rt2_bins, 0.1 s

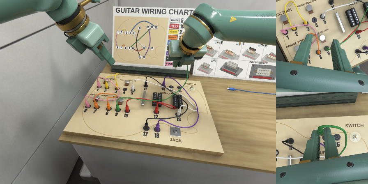R 665 -156 145, 57 1 -82, 3 -100 1, 10. L 572 97 213, 36 -34 -87, -69 -72 0, 35. Base. Head 0 41. Camera 191 0 408, 75 0 -66, 0 -100 0

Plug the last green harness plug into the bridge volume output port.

0 129 129 117 128 128 128 255 128 128 128 128 128 128 173 128 128 128 128 128
